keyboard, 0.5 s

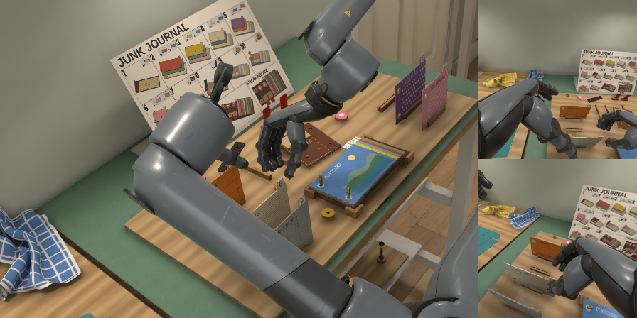R -16 623 774, -25 88 -40, -73 9 67, 30, tips 16 24 124, 26 70 125, 6 70 125, -15 70 121. L -122 494 649, 34 79 51, 90 -12 -41, 96, tips 17 13 122, 29 -106 123, 6 -107 125, -18 -107 121. Base. Camera 1581, -9 61 79, 99 14 0

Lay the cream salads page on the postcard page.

R> a10 f36 s13 i1 j1 x8 thumb 0 5 -1 index 0 -4 -1 middle 0 -3 -1 ring 0 -3 0
